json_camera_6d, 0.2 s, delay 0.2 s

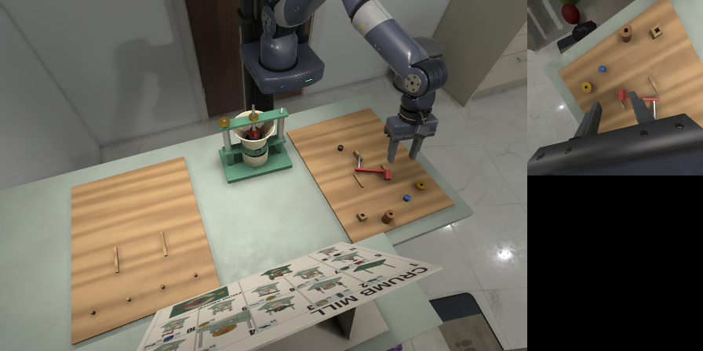R 378 -53 794, 10 73 68, -99 14 -1, 50. Base. Camera 1582, 0 -58 -82
{"arm": {"position": [0.378, -0.053, 0.794], "rotation": [0.106, 0.667, -0.738, -0.990, 0.143, -0.013], "gripper": 0.050}, "base": [0.000, 0.000, 0.000]}

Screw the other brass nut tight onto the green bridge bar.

{"arm": {"position": [0.428, -0.026, 0.818], "rotation": [0.370, 0.580, -0.725, -0.920, 0.336, -0.201], "gripper": 0.050}, "base": [0.000, 0.000, 0.000]}
